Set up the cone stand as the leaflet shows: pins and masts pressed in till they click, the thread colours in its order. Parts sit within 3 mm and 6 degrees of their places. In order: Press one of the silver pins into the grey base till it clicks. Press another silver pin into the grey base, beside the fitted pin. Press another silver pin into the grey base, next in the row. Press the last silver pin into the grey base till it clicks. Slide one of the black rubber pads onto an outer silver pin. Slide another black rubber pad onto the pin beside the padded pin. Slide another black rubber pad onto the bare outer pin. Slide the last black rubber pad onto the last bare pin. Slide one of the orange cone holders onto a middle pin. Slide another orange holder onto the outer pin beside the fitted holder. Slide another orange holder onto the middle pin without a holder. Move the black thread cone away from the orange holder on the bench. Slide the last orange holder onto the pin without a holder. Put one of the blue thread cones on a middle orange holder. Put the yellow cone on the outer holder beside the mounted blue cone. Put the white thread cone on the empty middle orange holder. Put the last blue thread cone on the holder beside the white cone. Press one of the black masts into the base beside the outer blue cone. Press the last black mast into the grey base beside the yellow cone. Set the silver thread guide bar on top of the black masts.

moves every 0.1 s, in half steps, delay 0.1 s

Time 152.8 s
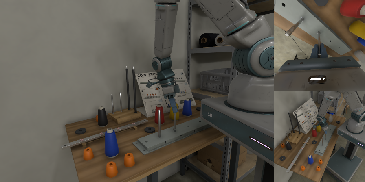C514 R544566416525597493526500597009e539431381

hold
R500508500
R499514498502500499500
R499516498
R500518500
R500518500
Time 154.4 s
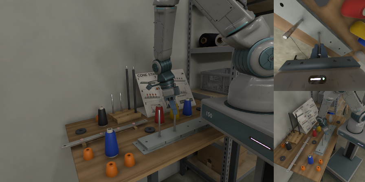C514 R544569416525597494526499597009e538433382

hold
R500496500499500498531
hold
R500496500
hold
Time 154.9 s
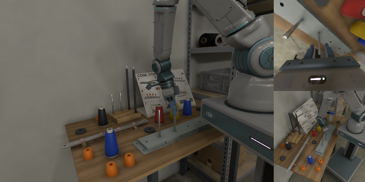C514 R544568416526596494526500597040e538433382

R500498500
R496486501
R490472503
R474470512501496502500
R455476524501494502500
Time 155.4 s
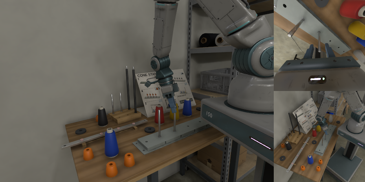C514 R542564416526596494526500597040e539431380

R430482537500488500500
R413486548498484501500
R405488554498482501500
R402490556498480501500
R403490558500478503500
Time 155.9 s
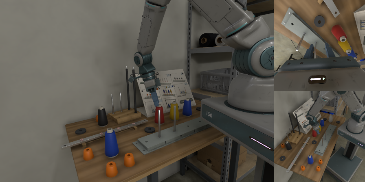C514 R521559428525597497513500599040e535435381

R403488558500478503500
R406486561500476503500e467542522
R407486562500474503500
R405486564501470504500
R406484565499468506500
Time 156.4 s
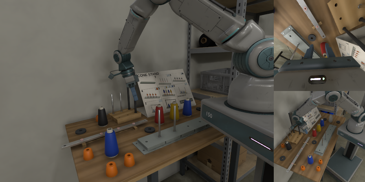C514 R495556444524597502490501599040e526446387

R409484566498464504500
R409484566499462506500
R408486567499458506500
R412488569498454507500
R423496568498454507500
